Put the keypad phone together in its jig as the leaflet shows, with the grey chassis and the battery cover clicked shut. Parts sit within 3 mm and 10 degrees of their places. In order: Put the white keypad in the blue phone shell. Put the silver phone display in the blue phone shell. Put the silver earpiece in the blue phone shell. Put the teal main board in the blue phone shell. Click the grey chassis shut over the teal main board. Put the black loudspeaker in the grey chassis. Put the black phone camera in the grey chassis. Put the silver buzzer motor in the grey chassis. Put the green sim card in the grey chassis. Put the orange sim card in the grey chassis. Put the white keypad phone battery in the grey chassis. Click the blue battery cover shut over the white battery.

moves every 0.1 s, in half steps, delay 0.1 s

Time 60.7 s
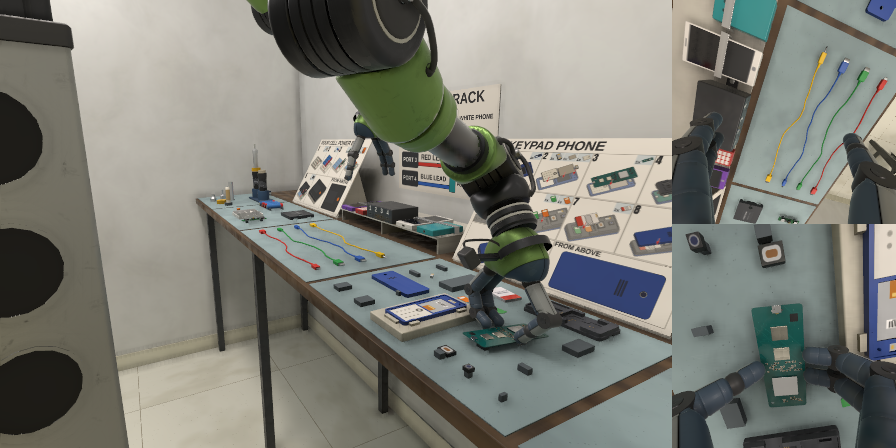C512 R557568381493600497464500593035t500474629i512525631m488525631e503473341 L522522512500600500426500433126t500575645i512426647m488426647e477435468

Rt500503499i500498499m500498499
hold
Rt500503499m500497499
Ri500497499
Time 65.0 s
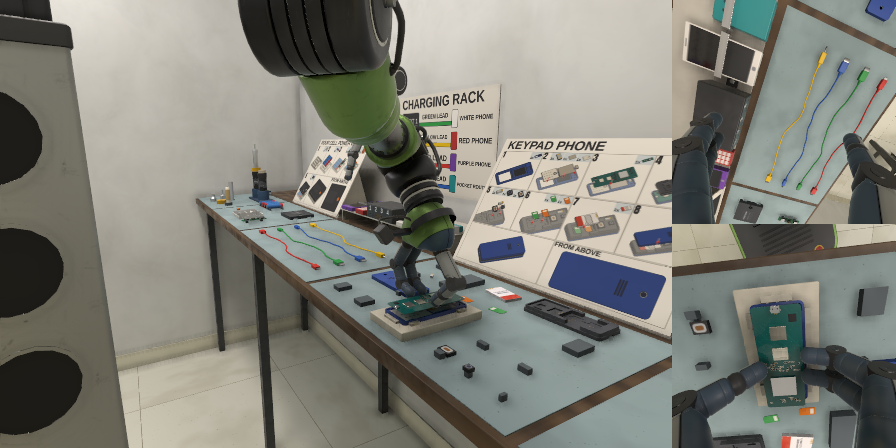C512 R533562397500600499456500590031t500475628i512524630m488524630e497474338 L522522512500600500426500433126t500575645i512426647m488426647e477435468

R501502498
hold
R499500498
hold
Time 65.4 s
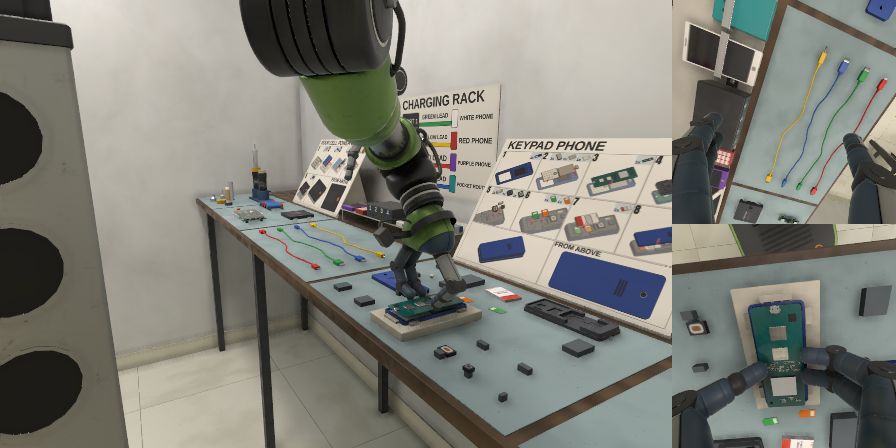C512 R533563397500600500456500590031t500475628i512524630m488524630e497474338 L522522512500600500426500433126t500575645i512426647m488426647e477435468

hold
R499500498498500499500
hold
R498500499498500501500
R498502501497500503500
R499502502496500505500
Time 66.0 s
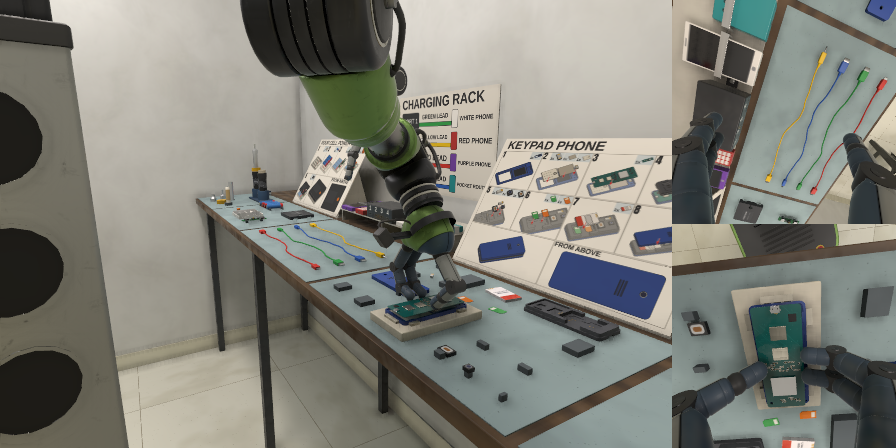C512 R533563397500600499456501590031t500475628i512524630m488524630e497474338 L522522512500600500426500433126t500575645i512426647m488426647e477435468

R500502500496500505500
hold
R499500498498498501500
hold
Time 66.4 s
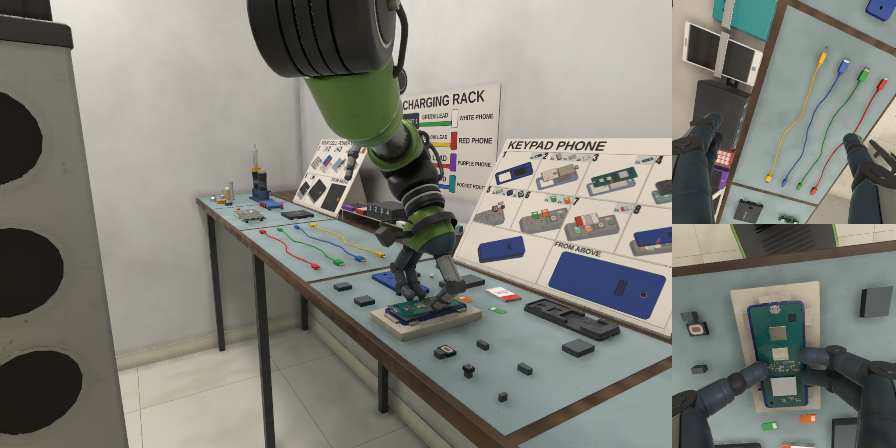C512 R533563397497600497456502590031t500475628i512524630m488524630e498473340 L522522512500600500426500433126t500575645i512426647m488426647e477435468

R500500500
Rt500503499i500498500m500498500
hold
hold
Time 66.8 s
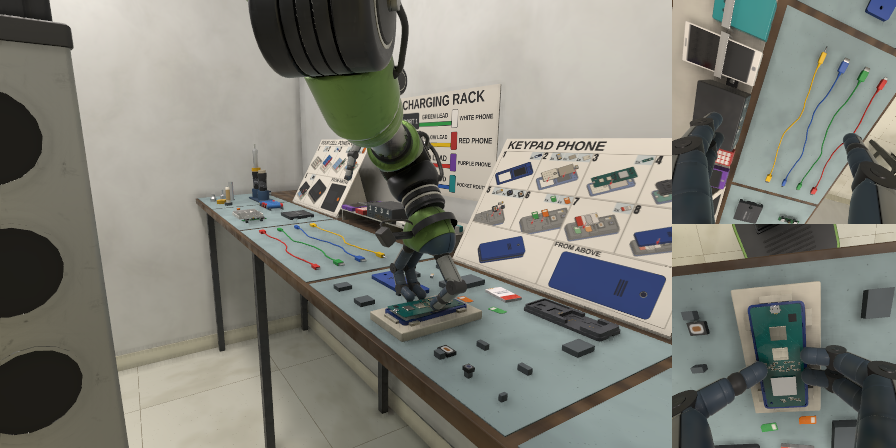C512 R533563397497600496455502589031t500475628i512524630m488524630e498473341 L522522512500600500426500433126t500575645i512426647m488426647e477435468

hold
Rt500501500i500499500m500499500
Rt500499500i500501500m500501500
Rt500497500i500502500m500502500
Rt500496500i500504500m500504500
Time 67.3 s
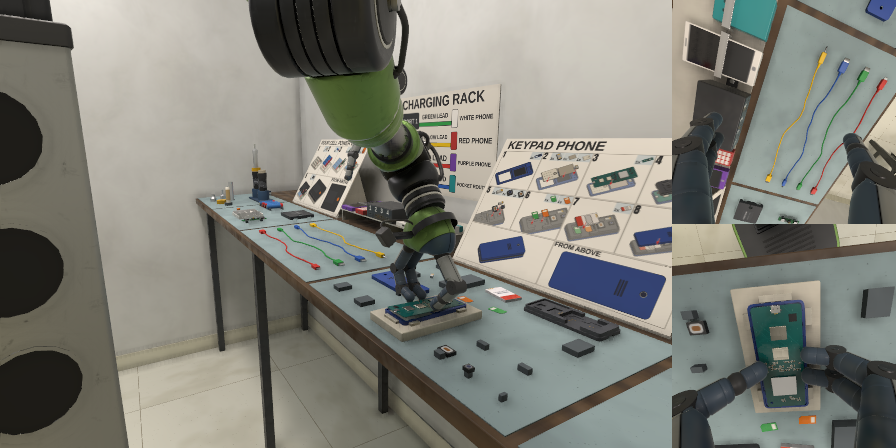C512 R533563397497600496455502589032t500475629i512524631m488524631e498473341 L522522512500600500426500433126t500575645i512426647m488426647e477435468

hold
Rm500503500
R499500498
Rm500502500
hold
Rm500502500
hold
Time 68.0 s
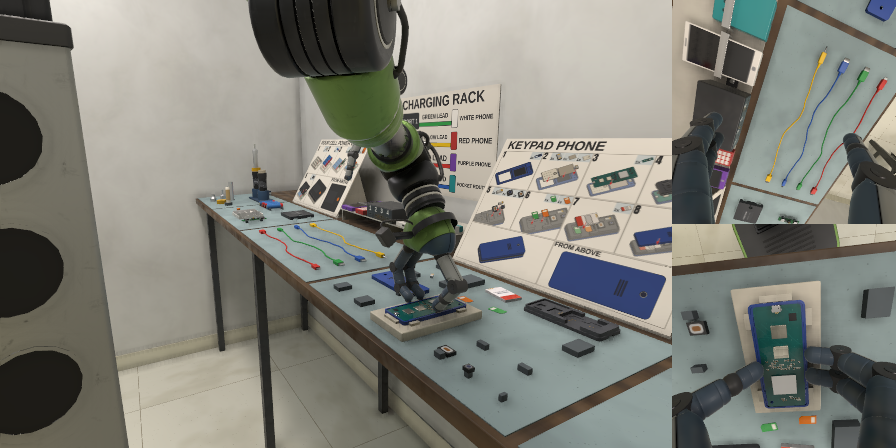C512 R533563397497600496455502589040t500472629i512528631m488529630e498473341 L522522512500600500426500433126t500575645i512426647m488426647e477435468

hold
R501492498t500496500i500504499m500503500
R502486499500498500500t500496501i500504500
R509476498500492500500
R516472496500486500500
R527468493500474500500t500499500
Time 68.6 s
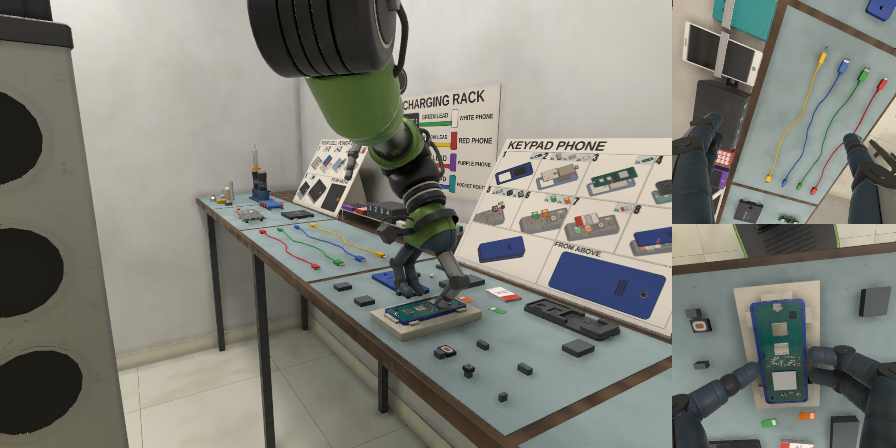C512 R534562397497600496454502589046t500468629i512531631m488531630e498474340 L522522512500600500426500433126t500575645i512426647m488426647e477435468

R538470492500466500500
R545474494500458500500
R549478496502456499500
R549484496502454499500
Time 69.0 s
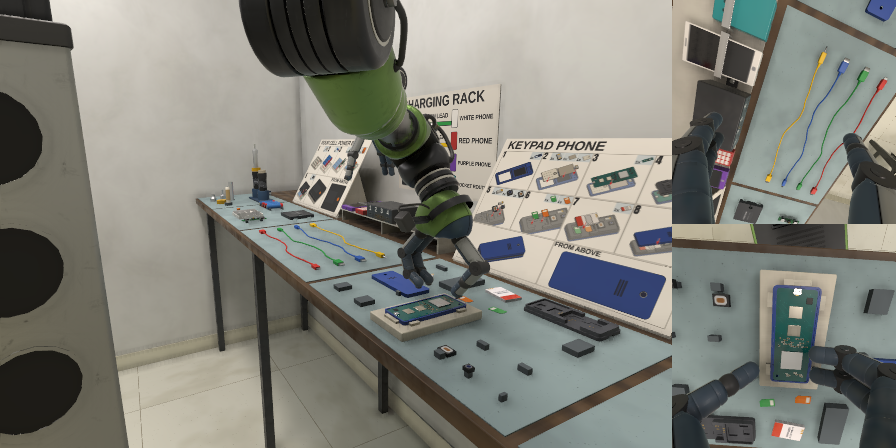C512 R539557396497600496439502580047t500467629i512532631m488532630e497474337 L522522512500600500426500433126t500575645i512426647m488426647e477435468

R550488494502456499500
R550492494501456498500
R549494496501456498500
R549496496502454499500
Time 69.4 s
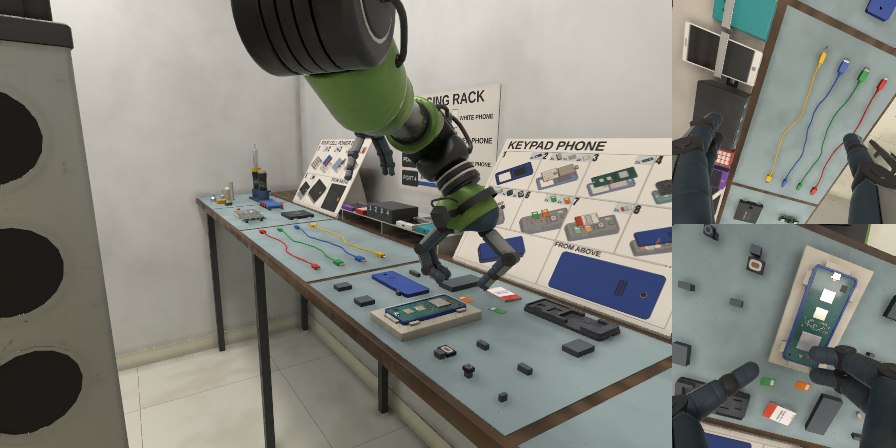C512 R548555396498600496421501561047t500467629i512532631m488532630e497474335 L522522512500600500426500433126t500575645i512426647m488426647e477435468

R547496497502454499500
R547496495502456499500
R548498493503456497500
R548500493502456499500
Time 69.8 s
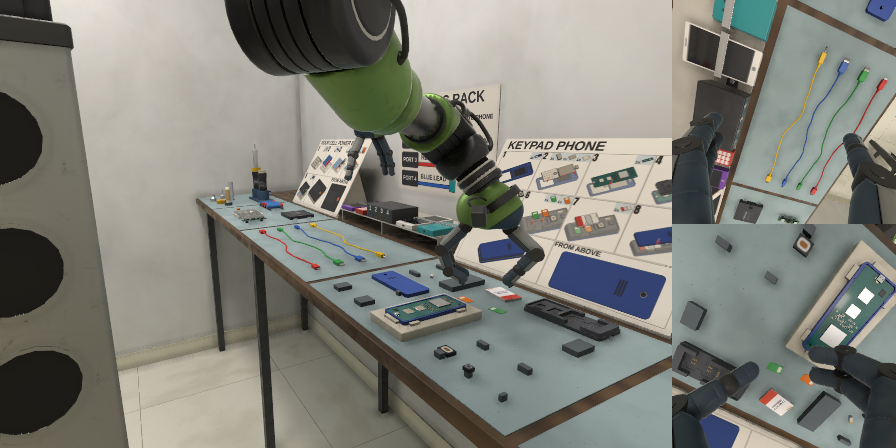C512 R556554395499600497408500539047t500467629i512532631m488532630e496474334 L522522512500600500426500433126t500575645i512426647m488426647e477435468

R550500494502456499500
R549500496502456499500
R549502496502456499500
R547504495502454499500
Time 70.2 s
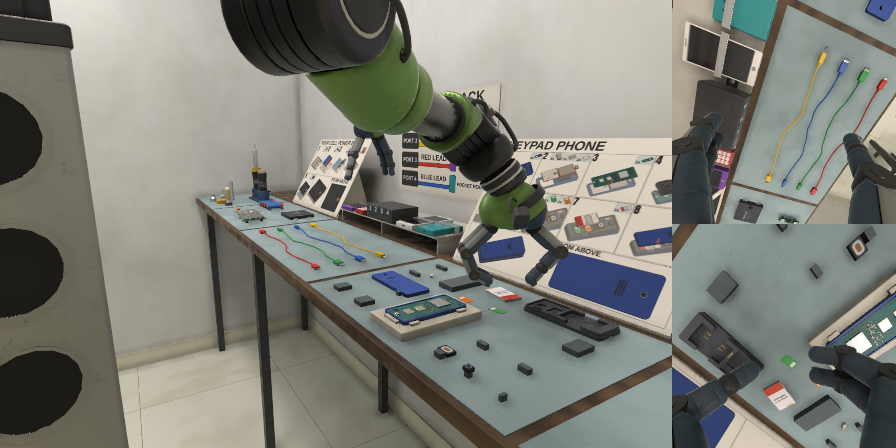C512 R564554395500600498401500514047t500467629i512532631m488532630e495474333 L522522512500600500426500433126t500575645i512426647m488426647e477435468

R549506496502454501500
R550508494502454501500
R550510494502456501500
R548516493502456499500
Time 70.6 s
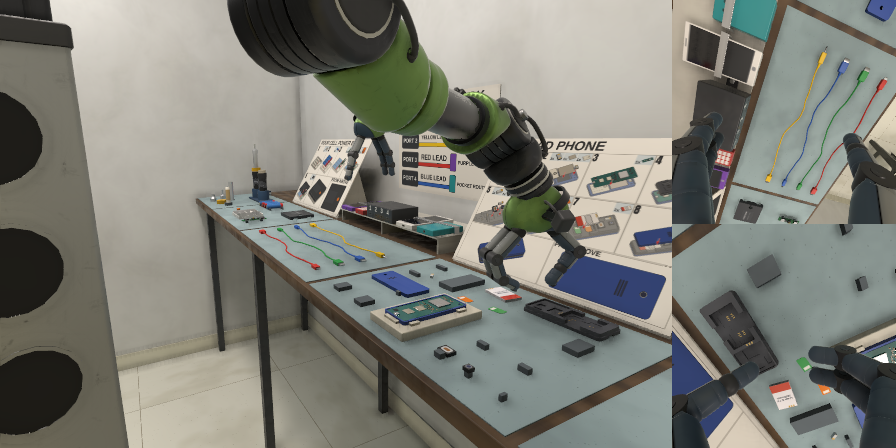C512 R573556394500600498401499488047t500467629i512532631m488532630e497474334 L522522512500600500426500433126t500575645i512426647m488426647e477435468

R549522496502458499500
R545530496502462499500
R539534495502468499500
R526534495502476499500
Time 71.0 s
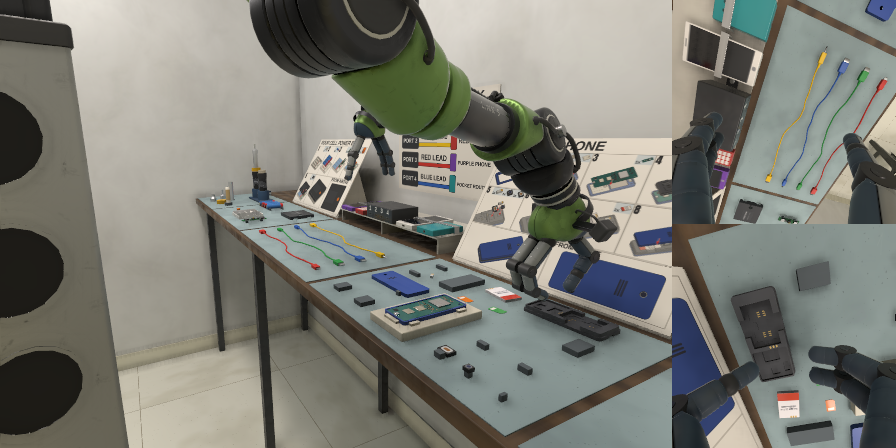C512 R581559393500600499407499465047t500467629i512532631m488532630e500474337 L522522512500600500426500433126t500575645i512426647m488426647e477435468

R516532494
R505524497500492500500
R501518498
hold
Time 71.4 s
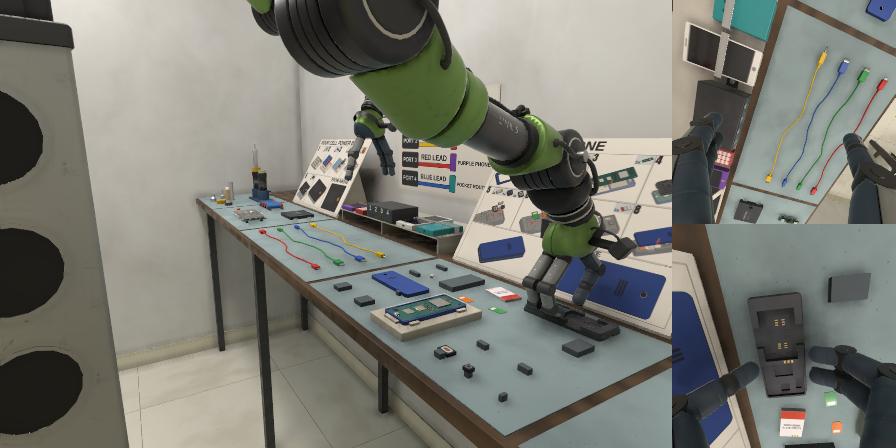C512 R584565393500600500411500455047t500467629i512532631m488532630e504473339 L522522512500600500426500433126t500575645i512426647m488426647e476435468

R498504499
hold
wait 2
Rt500505500i500495500m500495500
hold
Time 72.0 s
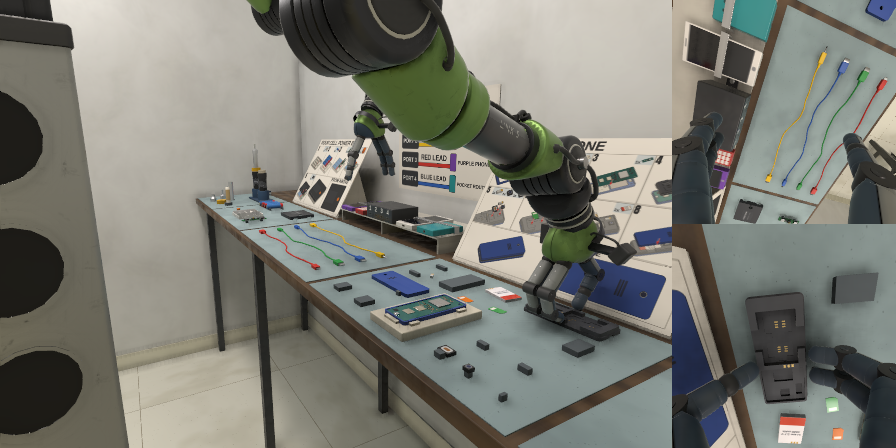C512 R584566393500600500411500454047t500467629i512532631m488532630e505473340 L522522512500600500426500433126t500575645i512426647m488426647e477435468

Rt500505500i500495500
Rt500501500i500499500m500500501
Rt500502499i500498499m500499500
Rt500503498i500498499m500498499
Rt500504499i500497499m500497499
hold
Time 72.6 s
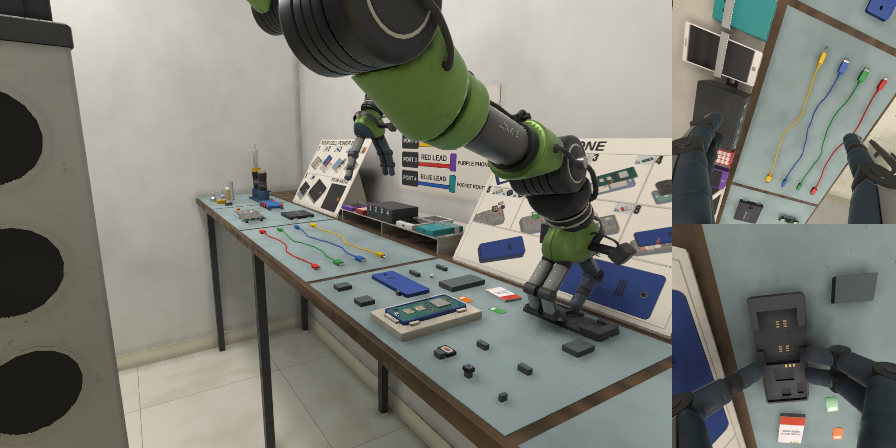C512 R584566393500600500411500454038t500473628i512527630m488527630e505473340 L522522512500600500426500433126t500575645i512426647m488426647e477435468

Ri500496499m500497499
Rt500504499m500496499
Ri500495499
Rt500505498m500496499
hold
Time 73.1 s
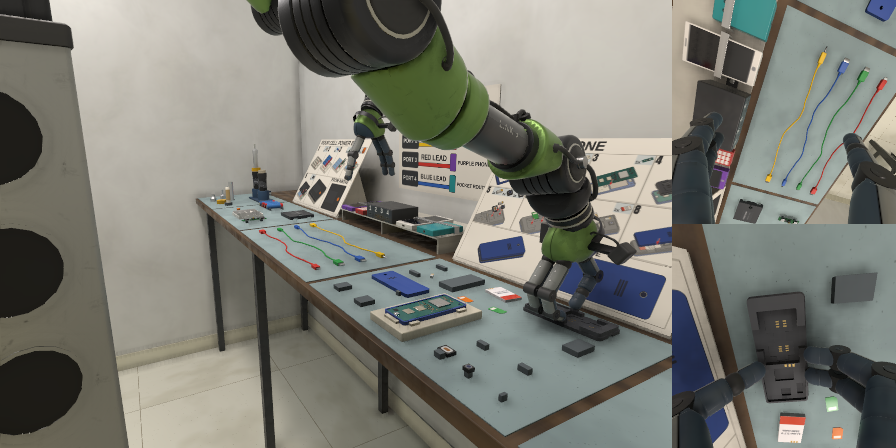C512 R584566393500600500411500454037t500473629i512527630m488527630e505473340 L522522512500600500426500433126t500575645i512426647m488426647e477435468

R498496499
R498490499
R496484499500502500500
R494478498500504500500
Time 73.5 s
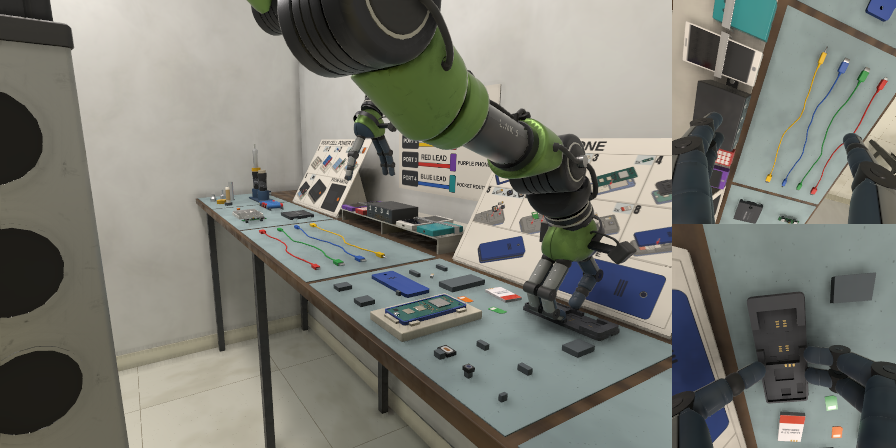C512 R584565393500600500411500454037t500474629i512527631m488527631e504473340 L522522512500600500426500433126t500575645i512426647m488426647e477435468

R488474499500508500500
R484470499500512500500
R477470502500518500500
R475470501500522500500
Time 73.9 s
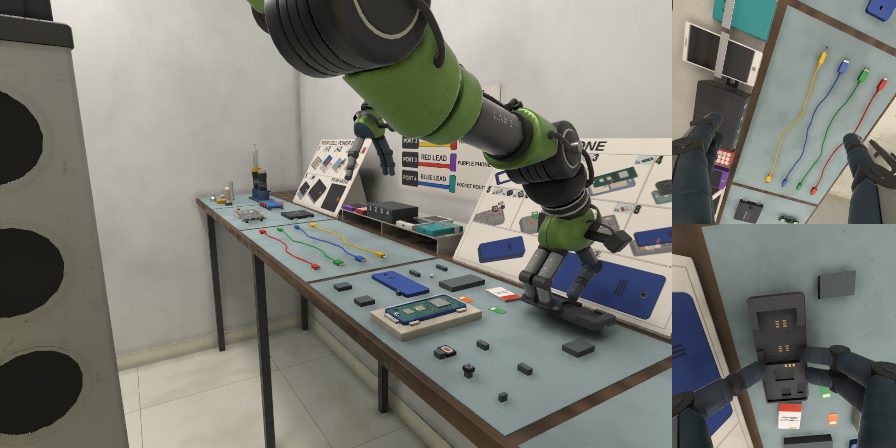C512 R582561393500600500409500458037t500474629i512527631m488527631e502473338 L522522512500600500426500433126t500575645i512426647m488426647e477435468

R472474502500526500500
R470478502500528500500
R468480503500530500500
R465484500500532500500
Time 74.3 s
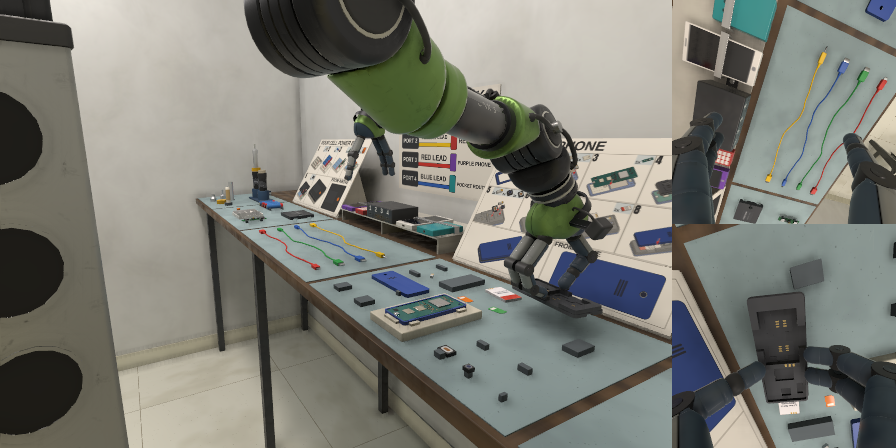C512 R578557394500600500404500472037t500474629i512527631m488527631e499474336 L522522512500600500426500433126t500575645i512426647m488426647e477435468

R465486500500534500500
R465488500500534500500
R462492502500534500500
R460494501500532500500
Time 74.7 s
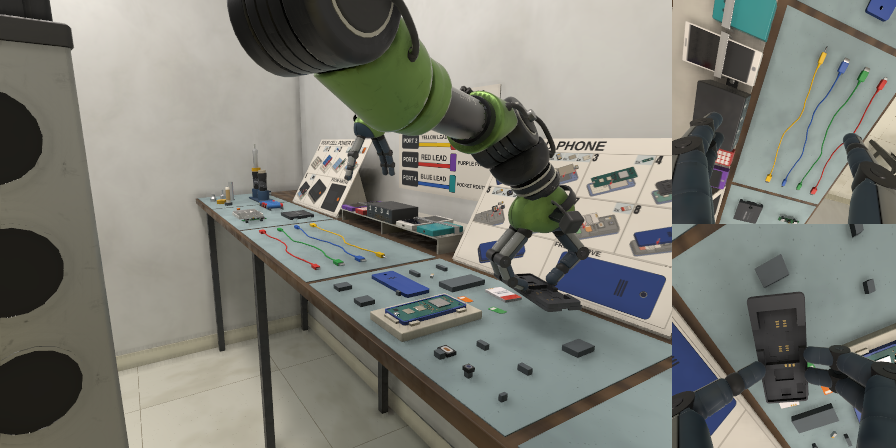C512 R572555394500600500400500491037t500474629i512527631m488527631e496474334 L522522512500600500426500433126t500575645i512426647m488426647e477435468

R462494503500534500500
R463496504500534500500
R463496504500534500500
R464496502500532500500
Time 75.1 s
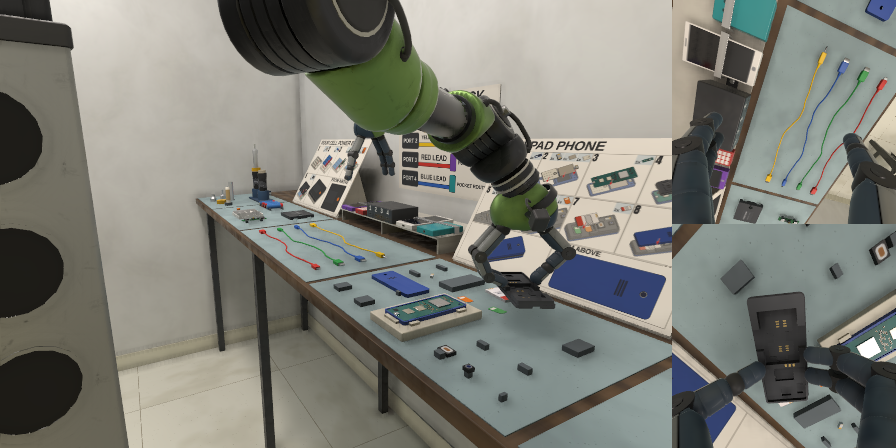C512 R566555395500600500401500511037t500474629i512527631m488527631e495474333 L522522512500600500426500433126t500575645i512426647m488426647e477435468

R464496502500532500500
R464498502499534502500
R462498502499534502500
R462498502499534502500
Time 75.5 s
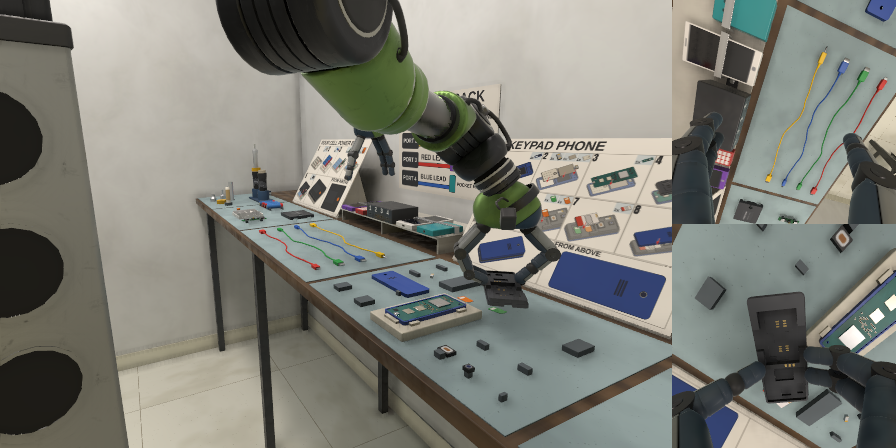C512 R560554395500600500404500529037t500474629i512527631m488527631e495474332 L522522512500600500426500433126t500575645i512426647m488426647e477435468

R462498502500532500500
R462498502500534500500
R462500502500534500500
R462500502499534502500
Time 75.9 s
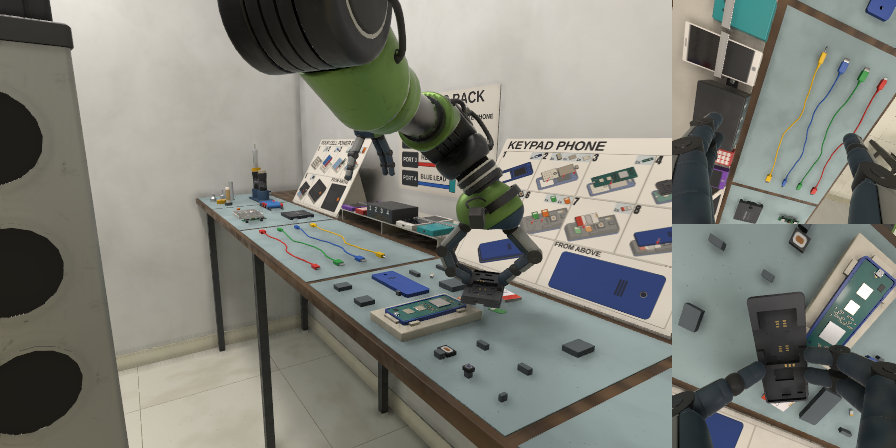C512 R554554396500600501412500547037t500474629i512527631m488527631e495474332 L522522512500600500426500433126t500575645i512426647m488426647e477435468

R462502502499534502500
R464502502499532502500
R464502502500532500500
R465502500500534500500
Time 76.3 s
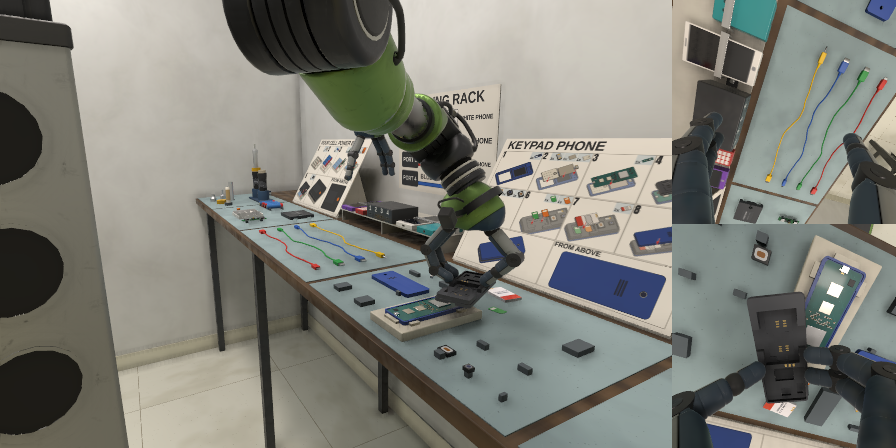C512 R549554396500600501421500561037t500474629i512527631m488527631e496474333 L522522512500600500426500433126t500575645i512426647m488426647e477435468

R462504502500534500500
R460506501499534502500
R460508503499532502500
R462508502499532502500
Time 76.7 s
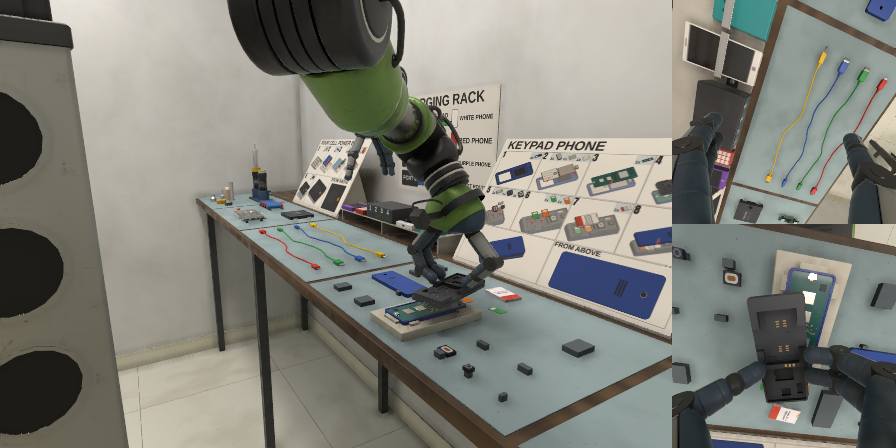C512 R542555397500600501436500577037t500474629i512527631m488527631e496474334 L522522512500600500426500433126t500575645i512426647m488426647e477435468

R464512502500532500500
R468514501500528500500
R475516501500522500500
R484516499499516502500
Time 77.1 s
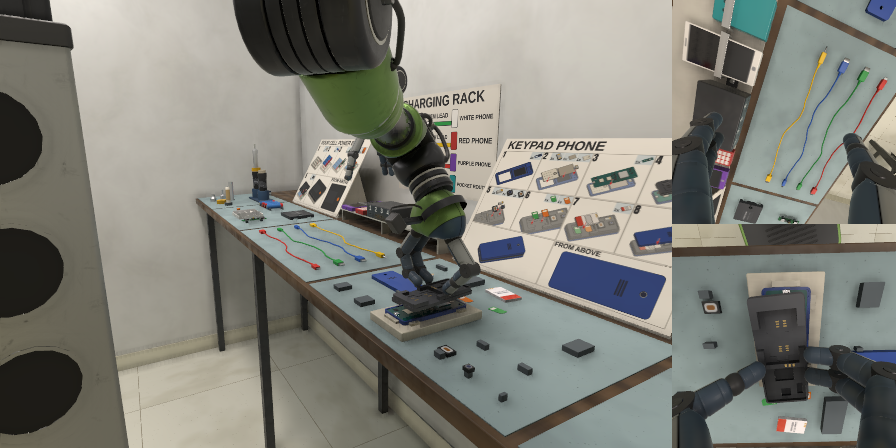C512 R536558397500600500451500587037t500474629i512527631m488527631e497474336 L522522512500600500426500433126t500575645i512426647m488426647e477435468

R489514501
R494510500
R496506499500502500500
hold
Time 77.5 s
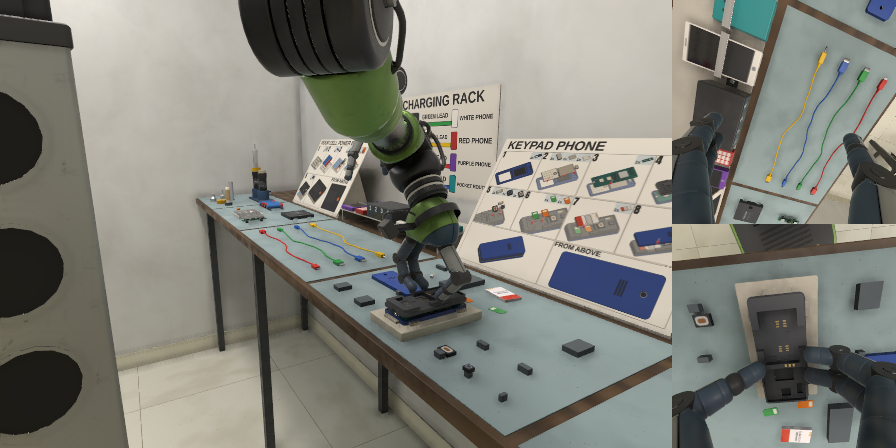C512 R535560397499600500455500589037t500474629i512527631m488527631e497474338 L522522512500600500426500433126t500575645i512426647m488426647e477435468

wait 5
R501500498
R501502498
R501504498
R500504500
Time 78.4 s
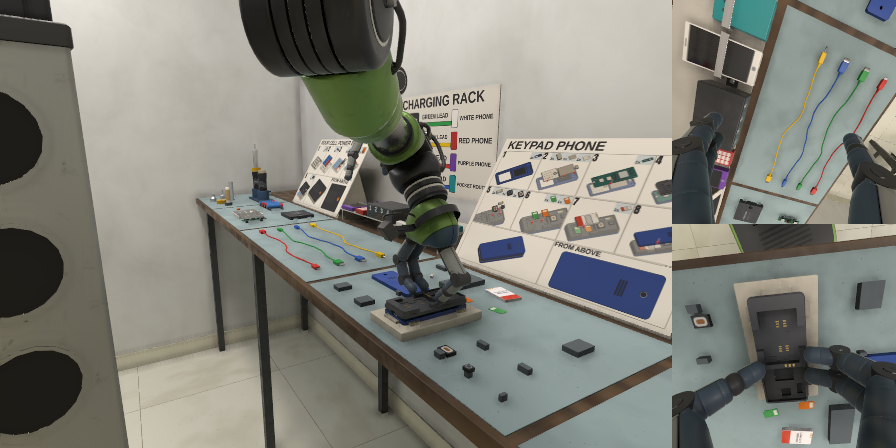C512 R535560397500600500456500590037t500474629i512527631m488527631e497474338 L522522512500600500426500433126t500575645i512426647m488426647e477435468

R500504500
hold
R500502500
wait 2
R499500498
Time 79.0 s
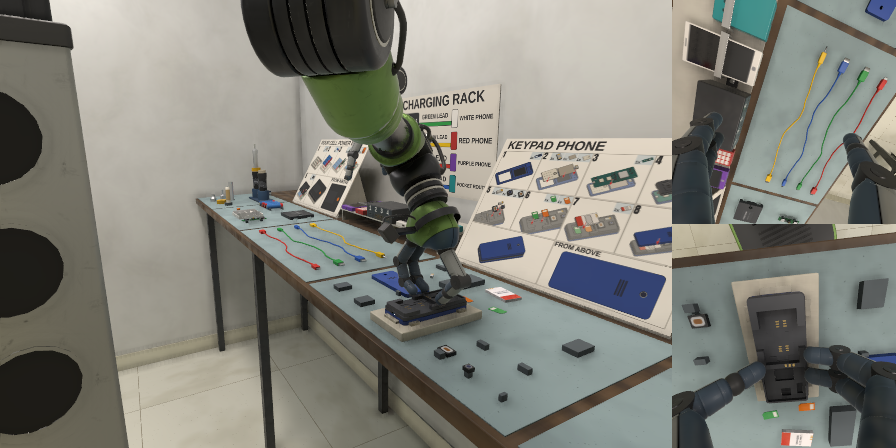C512 R535561398500600500456500590037t500474629i512527631m488527631e498474338 L522522512500600500426500433126t500575645i512426647m488426647e477435468

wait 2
R499502498
R499504498
R499508498
R499508498
R501508498
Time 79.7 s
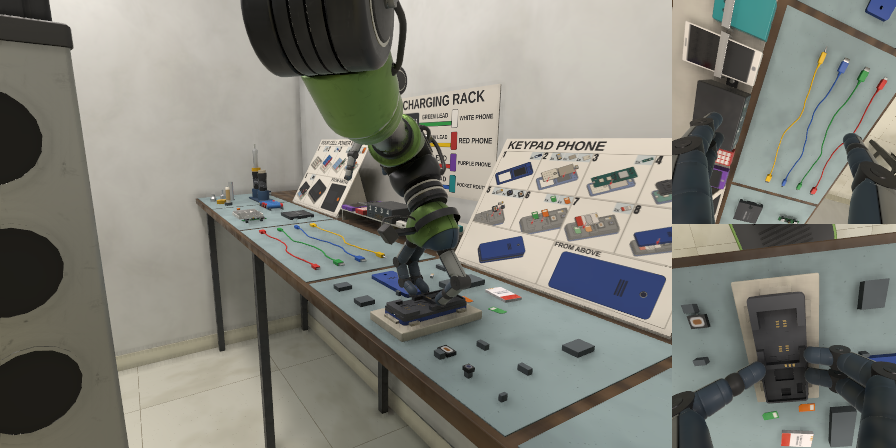C512 R535561398500600500456500590037t500474628i512527631m488527631e498474338 L522522512500600500426500433126t500575645i512426647m488426647e477435468

R501510498
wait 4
R499510498
hold
hold
hold
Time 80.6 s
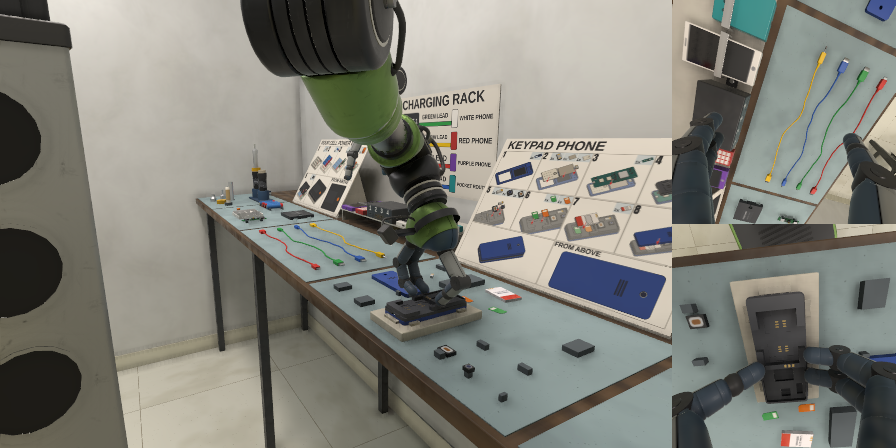C512 R535562398500600500456500590037t500473628i512527630m488527630e498474339 L522522512500600500426500433126t500575645i512426647m488426647e477435468

hold
R499508498
hold
R501506498
R499504498
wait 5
R499504498
R499502498
R499500498
R499498498
hold
R499498498
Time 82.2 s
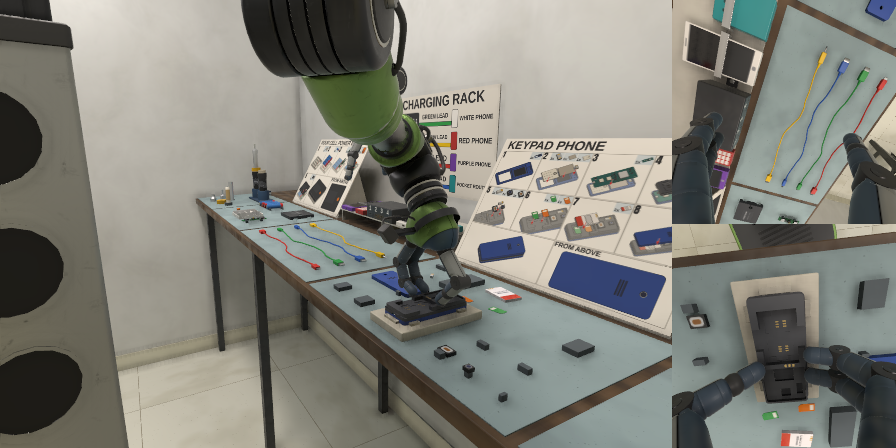C512 R535561398500600500456500590037t500473628i512527631m488527630e498474338 L522522512500600500426500433126t500575645i512426647m488426647e477435468

hold
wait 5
R501496498
hold
hold
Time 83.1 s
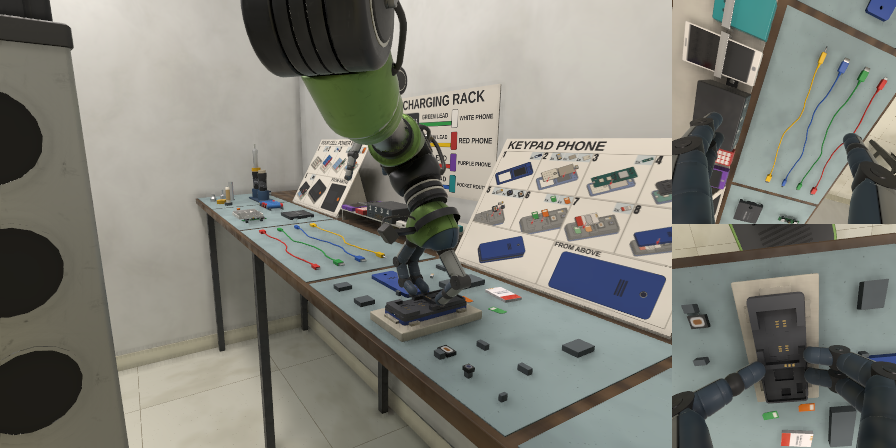C512 R535561398500600500456500590037t500473628i512527631m488527630e498474338 L522522512500600500426500433126t500575645i512426647m488426647e477435468

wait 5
R498500499
hold
R499502498
hold
hold
hold
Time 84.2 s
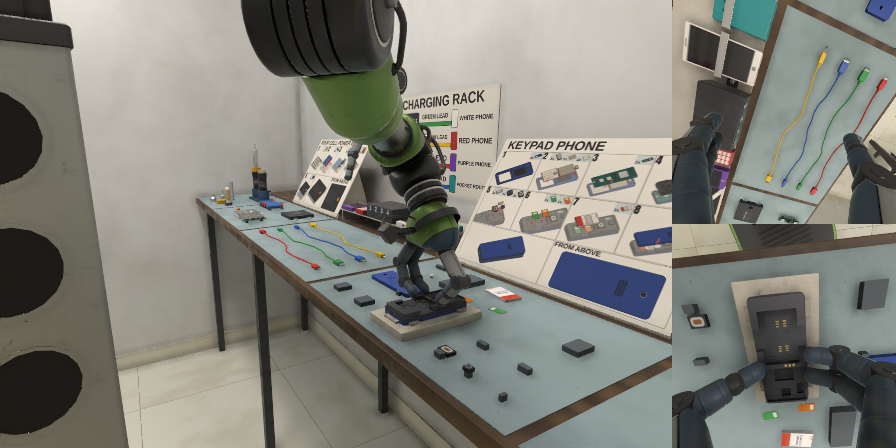C512 R535561398500600500456500590037t500473629i512527631m488527631e498474338 L522522512500600500426500433126t500575645i512426647m488426647e477435468

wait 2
Rt500503499i500498499m500498499
Rt500499500i500499500m500499500
Rt500498500i500502500m500502500
Rt500497500i500503500m500503500
Rt500496500i500504500m500504500
R500500500
Rt500498501m500501500
hold
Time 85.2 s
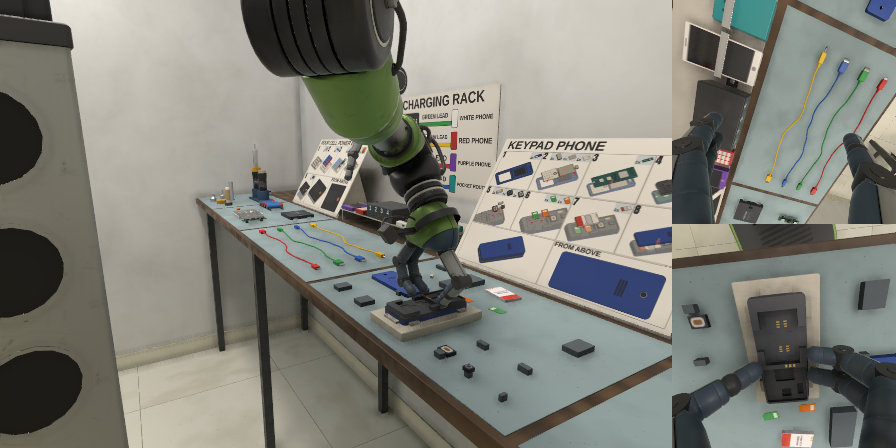C512 R535562397500600500456500590044t500470628i512531631m488531631e498474338 L522522512500600500426500433126t500575645i512426647m488426647e477435468

Rt500499501
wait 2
R499494498
R499488498
R498480493
R498476491
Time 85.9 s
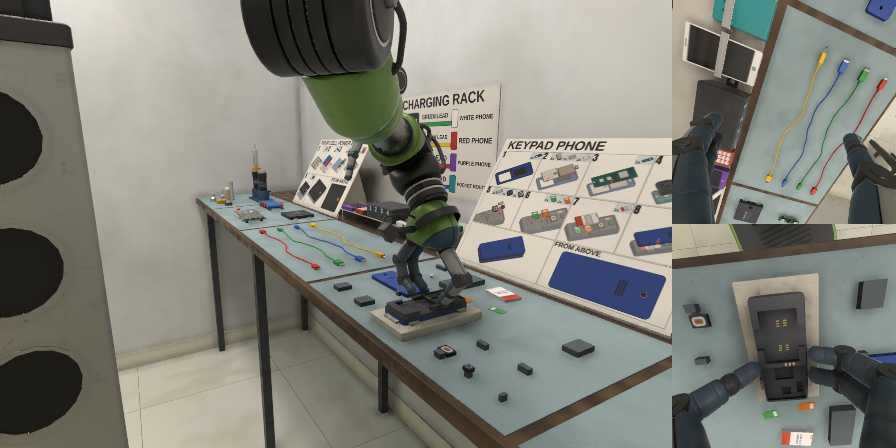C512 R535561398500600500456500590045t500469630i512531631m488531631e498474338 L522522512500600500426500433126t500575645i512426647m488426647e477435468

R498480491
hold
hold
hold
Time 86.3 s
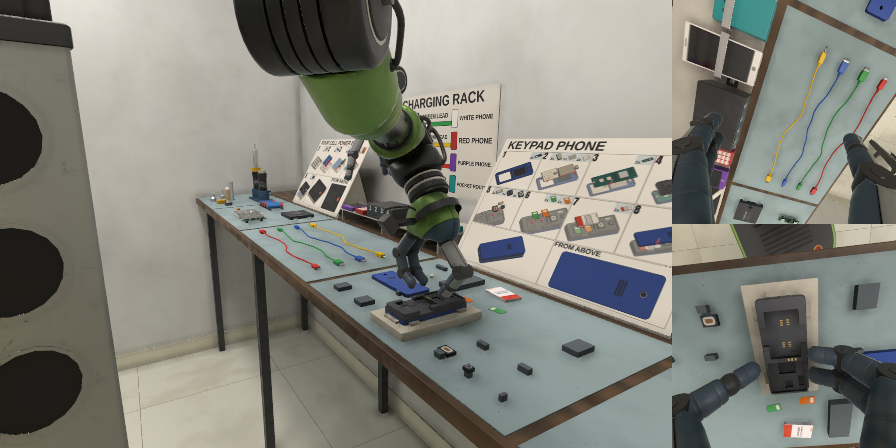C512 R535558397500600500456500590045t500469630i512531631m488531631e497474336 L522522512500600500426500433126t500575645i512426647m488426647e477435468

hold
R502490486t500508500i500491500m500492500
R501480473t500512500i500488500m500488500
R503478461t500509500i500491500m500491500
R500480456t500503499i500498499m500498499
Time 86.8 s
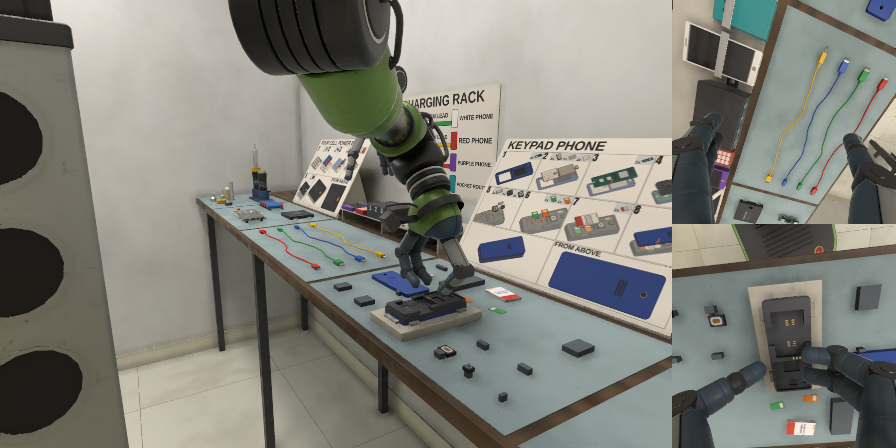C512 R535556394500600500456500590030t500477630i512523631m488523631e496474334 L522522512500600500426500433126t500575645i512426647m488426647e477435468

R501488452t500503500i500497500m500497500
R499492452t500502499i500498499m500499499
R502496451t500504498i500496499m500496499
R500500450t500501500i500499500m500499500
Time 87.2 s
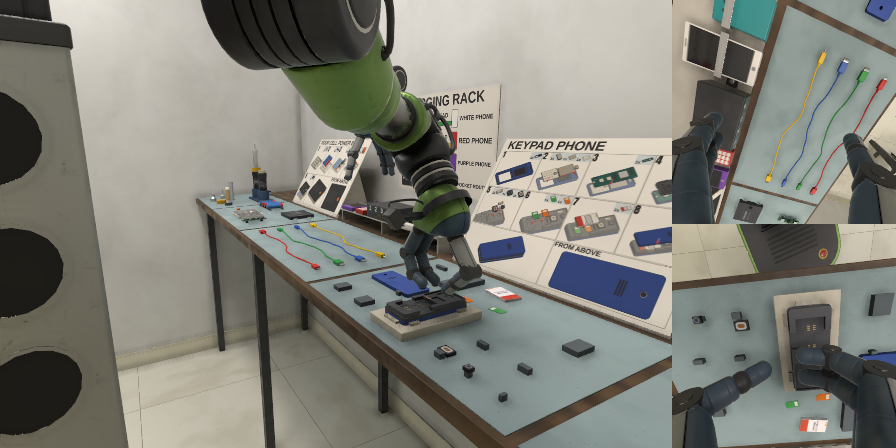C512 R535554387500600500456500590023t500480629i512520630m488520630e493474328 L522522512500600500426500433126t500575645i512426647m488426647e477435468

R501506452t500502500i500499500m500499500
R503512455t500499502m500499501
R502518459t500501500i500499500m500499500
R503522461501498498500t500499501
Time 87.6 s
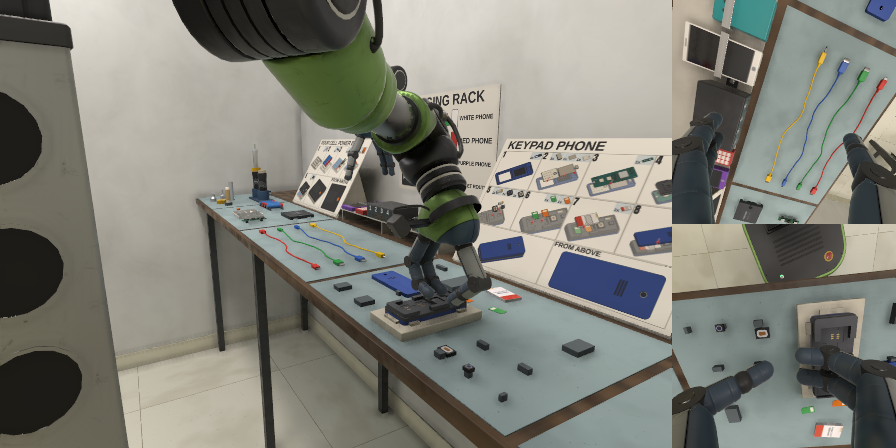C512 R536555379499600500456500590021t500481629i512519630m488519630e490473322 L522522512500600500426500433126t500575645i512426647m488426647e477435468

R503530468
R501534473
R501538482
R498540485
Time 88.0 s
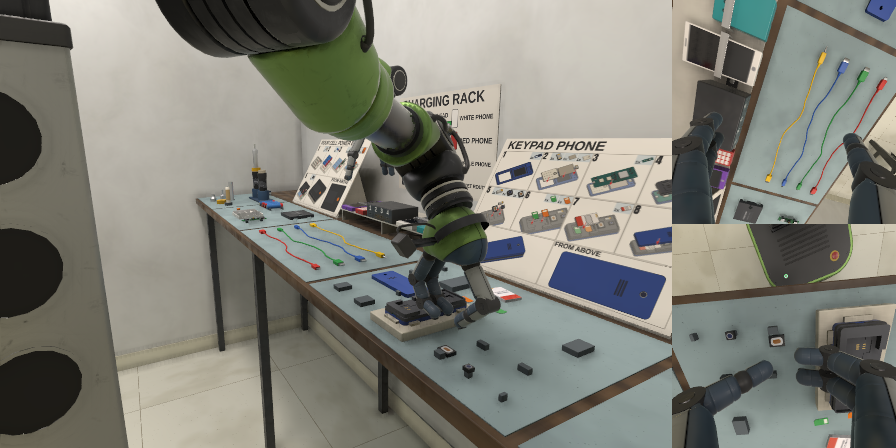C512 R536560374500600500455500589021t500481630i512518630m488518630e488472320 L522522512500600500426500433126t500575645i512426647m488426647e477435468

R498536491
R497530495
R499522498
R499514498
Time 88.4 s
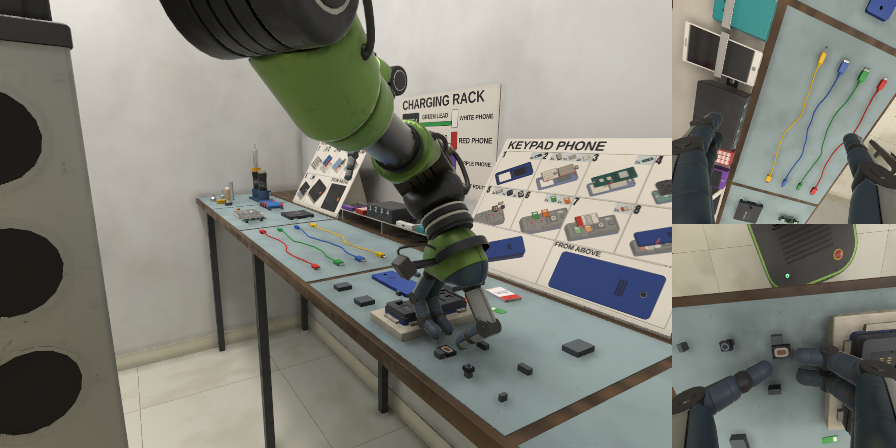C512 R536566373500600500455500589021t500481630i512518630m488518630e488473321 L522522512500600500426500433126t500575645i512426647m488426647e477435468

R499508498
hold
R498502499
R498500499
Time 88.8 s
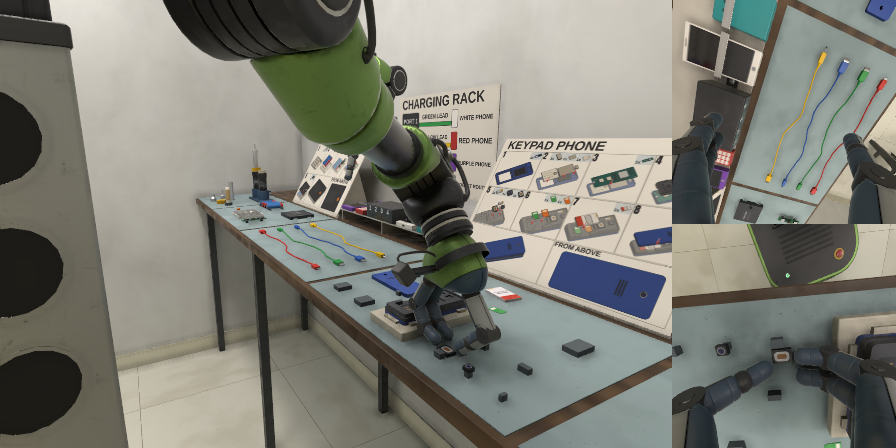C512 R536568373500600500455500589021t500481630i512518630m488518630e489473322 L522522512500600500426500433126t500575645i512426647m488426647e477435468

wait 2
Rt500505500i500496501m500496501
R499500498
Rt500505499i500495500m500495500
Rt500504500i500495500m500495500
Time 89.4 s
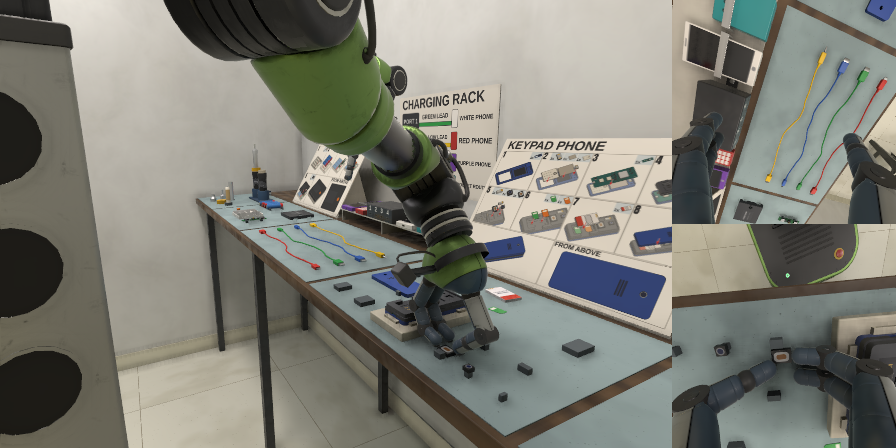C512 R536568373500600500455500589015t500484630i512516631m488516631e489473322 L522522512500600500426500433126t500575645i512426647m488426647e477435468

Rt500502499i500498499m500498499
Rt500503499i500498499m500499499
Rt500503498i500497498m500498499
Rt500503499
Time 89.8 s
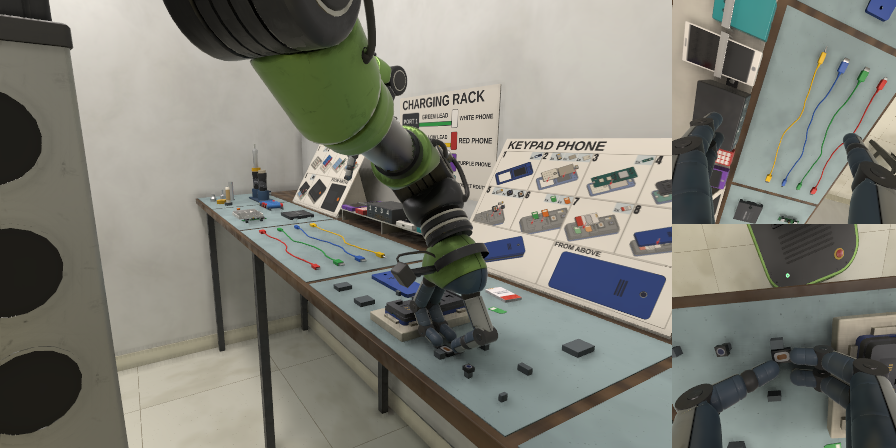C512 R536568373500600500455500589010t500487629i512514631m488512630e489473322 L522522512500600500426500433126t500575645i512426647m488426647e477435468

hold
hold
R498496499
R498492499
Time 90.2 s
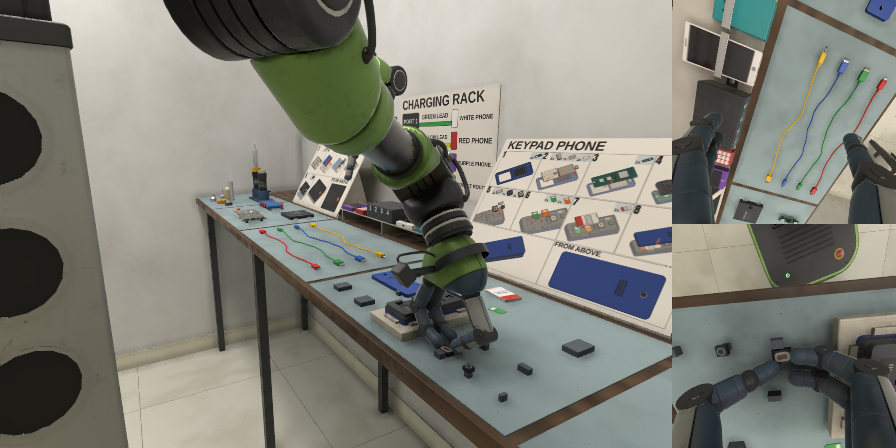C512 R536568373500600500455500589008t500487629i512514631m488511630e489473322 L522522512500600500426500433126t500575645i512426647m488426647e477435468

R498486499
R498482499
R498476501
R499472504
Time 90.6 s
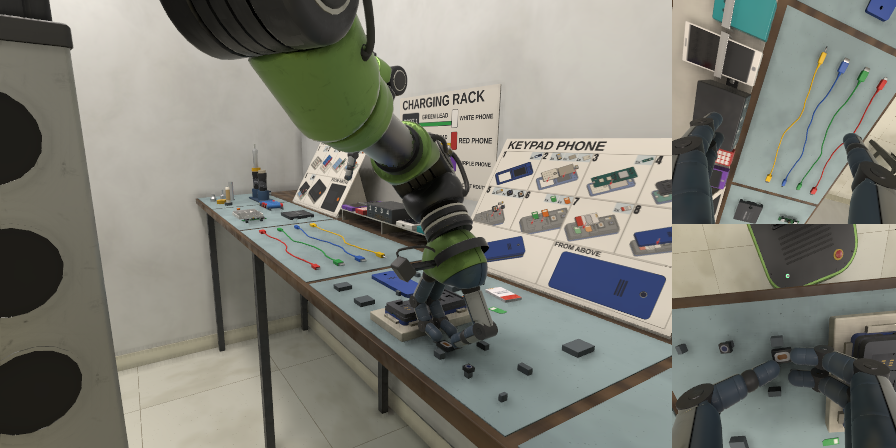C512 R536566373500600500455500589008t500487629i512514631m488511630e488473321 L522522512500600500426500433126t500575645i512426647m488426647e477435468

R501470504
R502470507500502500500
R501470511
R500472515
